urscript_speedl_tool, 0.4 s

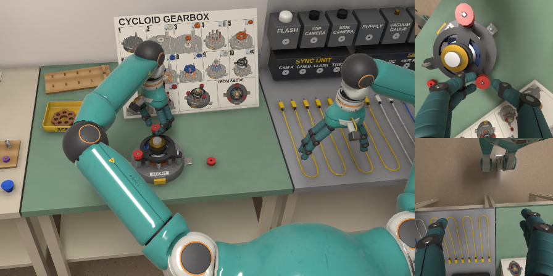R 333 876 817, 0 100 0, -99 0 -13, 126, tips 0 -75 146, 12 74 147, -12 74 147. L -108 989 996, 2 100 -2, -78 3 62, 26, tips 0 22 146, 12 -21 147, -12 -21 147. Base. Camera 1081, 3 72 69, 100 -4 0

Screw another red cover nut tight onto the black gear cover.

speedl(in_tool([0.000, 0.000, 0.000, 0.00, 0.00, 0.00]), a=5) # right
rq_move(0) # right
set_thumb([0.000, 0.000, 0.000]) # right
set_index([0.000, 0.000, 0.000]) # right
set_middle([0.000, 0.000, 0.000]) # right
speedl(in_tool([0.002, -0.003, 0.003, 0.00, -0.08, -2.23]), a=5) # left
rq_move(202) # left
set_thumb([0.000, 0.000, 0.000]) # left
set_index([0.000, 0.000, 0.000]) # left
set_middle([0.000, 0.000, 0.000]) # left
set_base([0.000, 0.000, 0.000])
